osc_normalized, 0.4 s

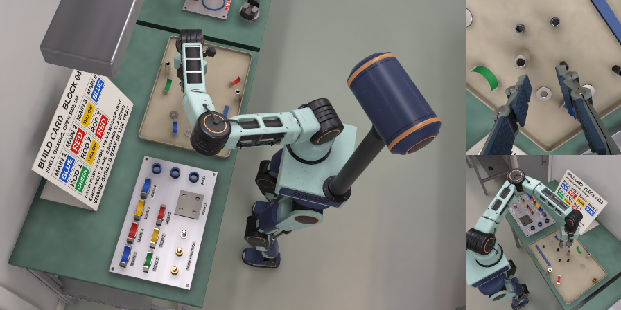R 457 -142 110, -1 1 -100, -90 44 1, 38. Base. Camera 256 789 1641, 0 -43 -90, -97 -21 10

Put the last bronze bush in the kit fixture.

[0.114, -0.602, -0.003, 0.004, -0.002, 0.269, 0.45, 0.000, 0.000, 0.000]
